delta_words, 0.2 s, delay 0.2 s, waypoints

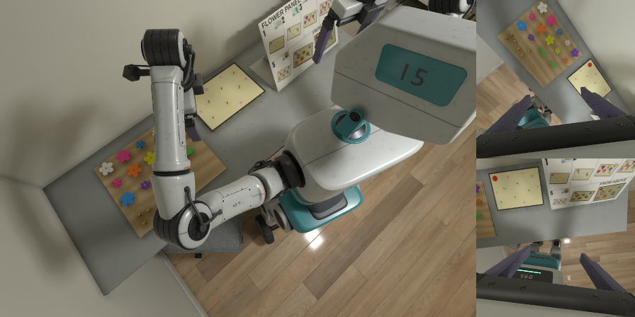R 277 557 546, 0 100 0, 90 0 43, 128. L -132 568 344, -2 99 13, -16 -13 98, 128. Base. Camera 930, -2 94 35, 100 2 0

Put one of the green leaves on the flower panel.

R right 0 tipaway 0 L left 42 down 28 near 34 tipaway 2 ccw 36 tipright 7 B500500500
